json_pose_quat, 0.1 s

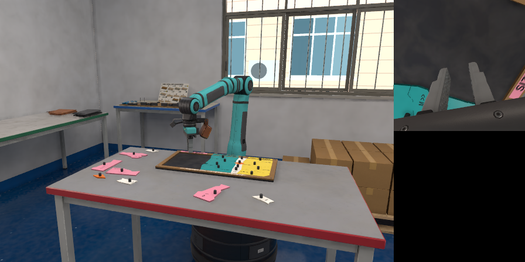R 498 -143 70, 0 1 -100, -86 -50 -1, 28. Base. Camera 1852 340 477, -93 -31 -21, -31 95 0
{"arm": {"position": [0.498, -0.143, 0.070], "rotation": [0.005, -0.867, 0.499, 0.002], "gripper": 0.028}, "base": [0.000, 0.000, 0.000]}

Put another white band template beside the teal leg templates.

{"arm": {"position": [0.461, -0.225, 0.070], "rotation": [-0.001, -0.852, 0.523, 0.001]}}
